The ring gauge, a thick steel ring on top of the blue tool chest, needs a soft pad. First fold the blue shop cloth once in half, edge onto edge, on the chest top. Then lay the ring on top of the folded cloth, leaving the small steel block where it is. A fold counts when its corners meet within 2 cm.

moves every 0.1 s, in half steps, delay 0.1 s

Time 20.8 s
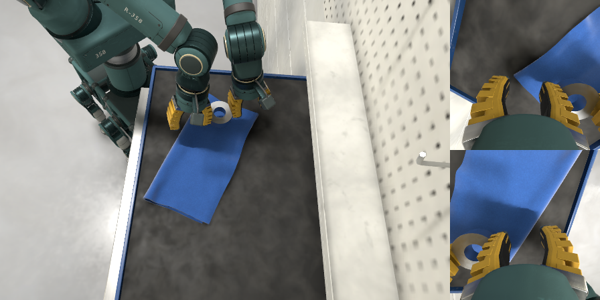C565 R490663339491598480406485470049e425579380 L526663351519598491407514465049e495591433

R484516427500486497500 L468514436499486501500
R492526451500490497500 L476524455
R500532480 L487532476
R506528497 L493530490
R506518503 L493520496
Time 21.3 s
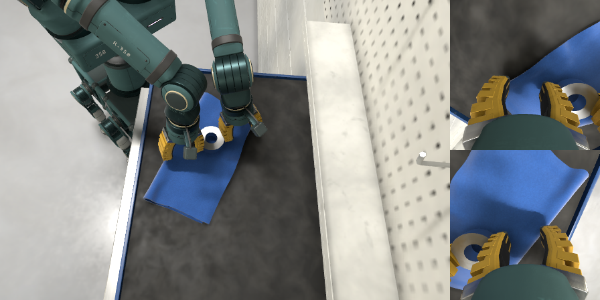C565 R487670327492598480408485464048e425585374 L522670341519598492410515460049e492600424

R503510503 L491510497
hold
hold
hold
R500498503 L500498497
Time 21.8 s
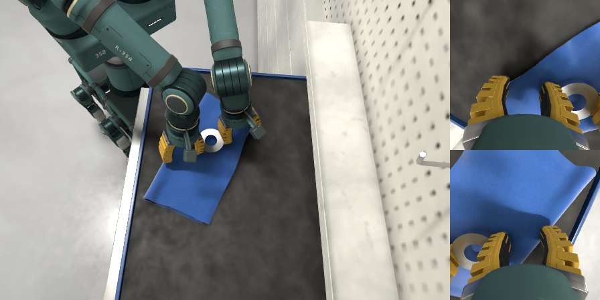C565 R487672327493598480408485464049e425585374 L522672341519598492410515460049e492601424

R494496500 L507498501
R487494496 L516494507
R477486492 L523486511
R473466491 L524464512
R470440494500500500513e459472505 L519440515500500500513
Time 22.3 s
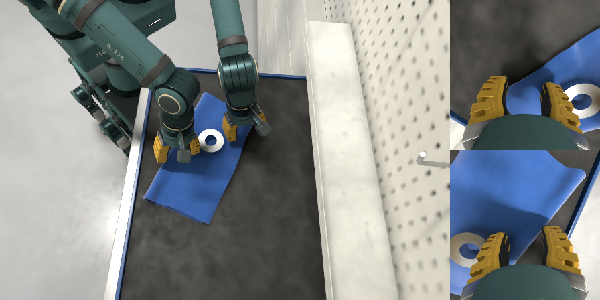C565 R483668326493598480408486463051e421582374 L526668343519598491409514460052e494599426

R459424511 L502422530
R447422527500500500529 L485422544500500500528
R437422537 L476420557
R434428540501500501521 L474428559500498500535
R447442532 L478442546
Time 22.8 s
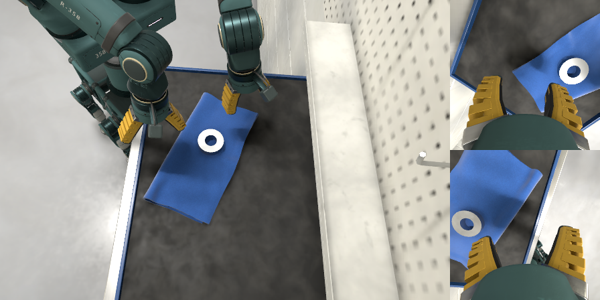C565 R469648332494598480408486463087e404569382 L523648355519598491410514459085e492583439

R465458525 L484460531501500501500
R483480512 L493480516
hold
hold
hold
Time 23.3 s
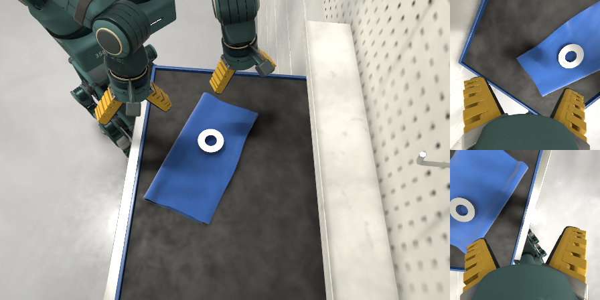C565 R464643335493598480408486463087e399566385 L521643359519598491410514459087e491578444

hold
hold
hold
hold
hold
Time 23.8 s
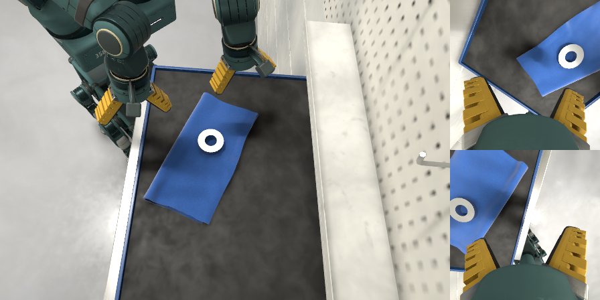C565 R464643335493598480408486463087e399566385 L521643359519598491410514459087e491579443

hold
hold
hold
hold
hold
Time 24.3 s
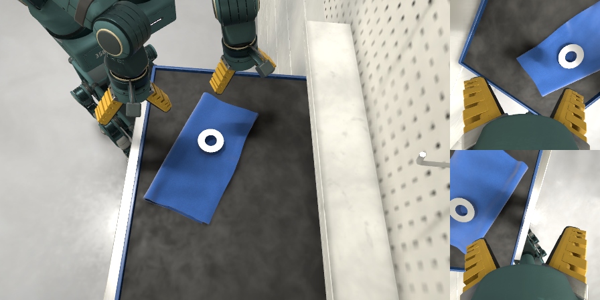C565 R464643335493598480408486463087e399566385 L521643359519598491410514459087e491579443

done
